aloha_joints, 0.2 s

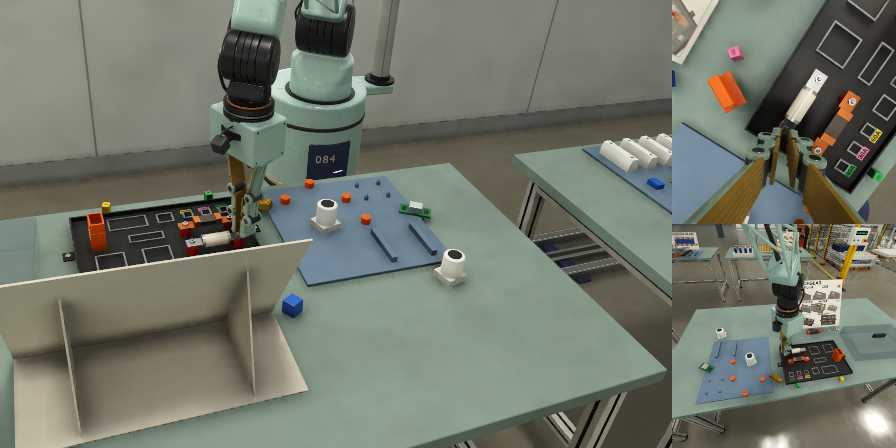R joints 34 33 112 -2 36 33, 609 -390 856, -1 -1 -100, -91 -42 2, 10. Torso joints 5. Base. Camera 1671 -719 1617, -74 37 -56, 38 92 10
[0.586, 0.578, 1.949, -0.027, 0.622, 0.569, 0.06, 0.005, 0.000, 0.000, 0.000]

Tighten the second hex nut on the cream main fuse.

[0.590, 0.580, 1.944, 0.004, 0.620, 0.915, 0.00, 0.005, 0.000, 0.000, 0.000]
